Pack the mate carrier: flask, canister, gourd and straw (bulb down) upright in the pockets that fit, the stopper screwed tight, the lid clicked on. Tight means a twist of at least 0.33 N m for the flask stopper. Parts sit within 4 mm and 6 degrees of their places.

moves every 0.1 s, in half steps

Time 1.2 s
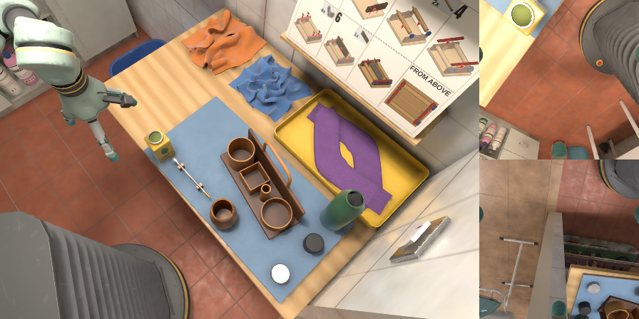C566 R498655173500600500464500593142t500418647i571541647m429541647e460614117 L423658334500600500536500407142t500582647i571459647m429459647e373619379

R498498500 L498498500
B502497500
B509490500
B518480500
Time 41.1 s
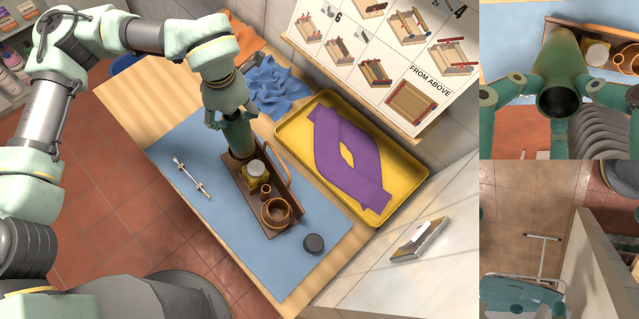C566 R552655145500600500464500593142t500418647i571541647m429541647e514614089 L494652337513599508594491466034t500525645i521487645m478487645e421611351

L514500508490500514500
L534504520488500520500
L540508522488500520500
L528508514492500514500
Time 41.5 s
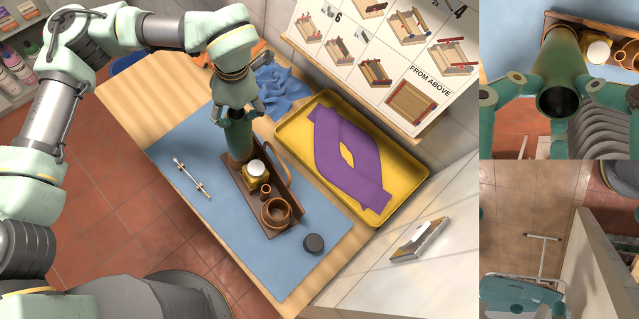C566 R552655145500600500464500593142t500418647i571541647m429541647e514614089 L498653339503600502594498467034t500525645i521487645m478487645e429609350

hold
hold
L494502500
hold
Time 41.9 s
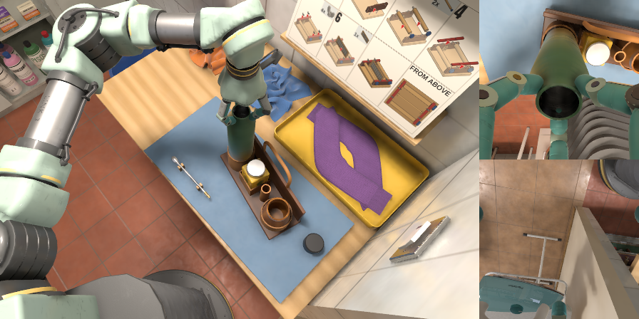C566 R552655145500600500464500593142t500418647i571541647m429541647e513614088 L500653340499600500594501467034t500525645i521487645m478487645e432609350

hold
L498506498
L498510498
L496512498
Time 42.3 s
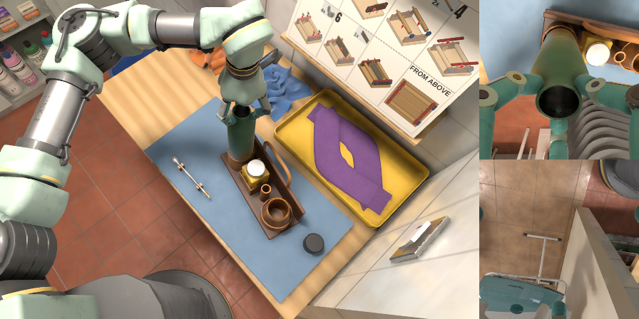C566 R552655145500600500464500593142t500418647i571541647m429541647e514614089 L500653340499600500594501467034t500525645i521487645m478487645e432609350

hold
hold
hold
L496500500500500500500
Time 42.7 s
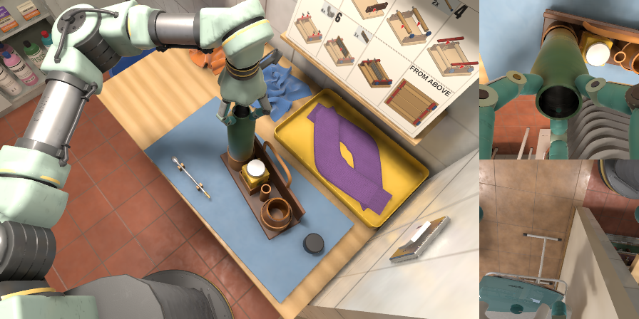C566 R552655145500600500464500593142t500418647i571541647m429541647e514614089 L500653340499600500594501467034t500525645i522487645m478487645e432609350

L494488498502500498500
L486476494506500490500
L478464490510500482500
L472464488512500478500
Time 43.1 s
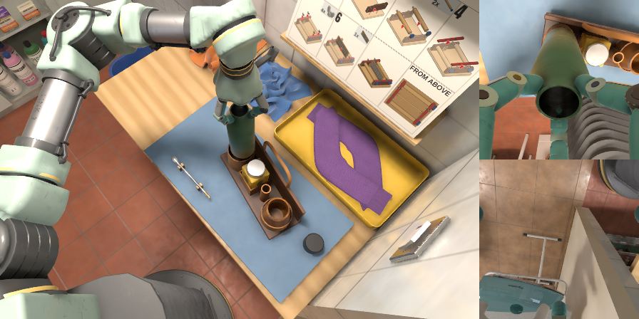C566 R552655145500600500464500593142t500418647i571541647m429541647e514614089 L498650340505600504594496467034t500525645i521487645m478487645e429608350

L474472488512500480500
L484484492508500486500
Li464518475m536521473
L498496498
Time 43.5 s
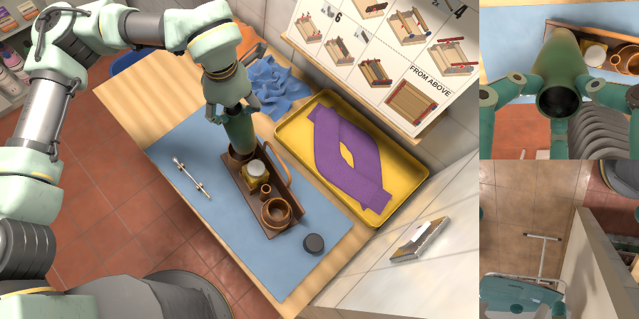C566 R551655145500600500464500593142t500418647i571541647m429541647e513614088 L496648339513599508594491466034t500525645i521487645m478487645e423609351

hold
L498496498
L496496498
L496504498
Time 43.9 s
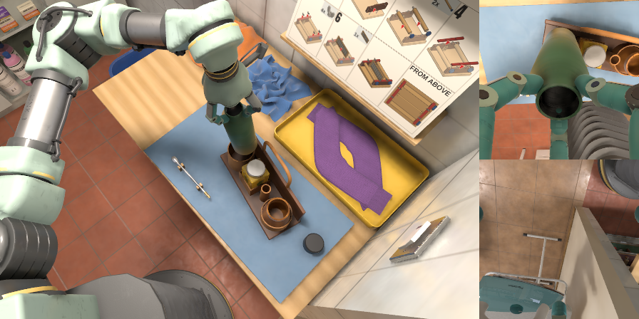C566 R552655145500600500464500593142t500418647i571541647m429541647e514614089 L496648339513599508594491467034t500525645i521487645m478487645e423609351

L498512496502500500500
L498518498
L498518496
L488512492
